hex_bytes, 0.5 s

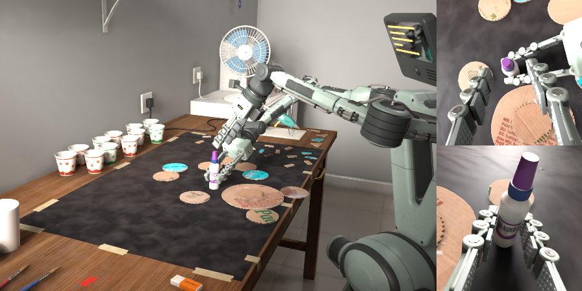R 1 468 1247, -52 42 -74, -82 0 58, 28. L 25 350 1231, -46 83 32, 58 1 82, 45. Camera 508, 1 29 96, 100 -2 0

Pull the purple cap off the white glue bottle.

8007FF800800800800D9080A7CC9BF7F981A7FC9CE
